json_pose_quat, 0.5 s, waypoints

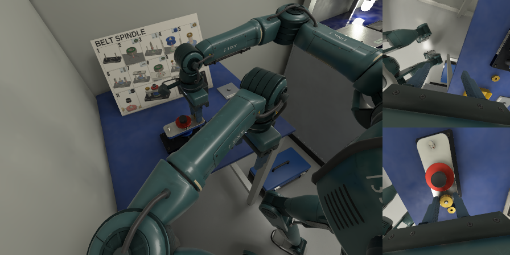R 512 -111 85, -1 1 -100, 83 -55 -1, 32. L 304 -26 118, 0 0 -100, 84 -55 0, 74. Base. Camera 259 245 545, 40 -50 -77, -85 -51 -11
{"right": {"position": [0.512, -0.111, 0.085], "rotation": [0.005, -0.881, -0.473, 0.001], "gripper": 0.032}, "left": {"position": [0.304, -0.026, 0.118], "rotation": [0.000, -0.880, -0.475, 0.001], "gripper": 0.074}, "base": [0.000, 0.000, 0.000]}

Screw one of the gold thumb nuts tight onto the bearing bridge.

{"right": {"position": [0.500, -0.125, 0.085], "rotation": [-0.001, -0.881, -0.473, -0.004], "gripper": 0.031}, "left": {"position": [0.306, -0.026, 0.118], "rotation": [0.001, -0.880, -0.475, 0.001]}}
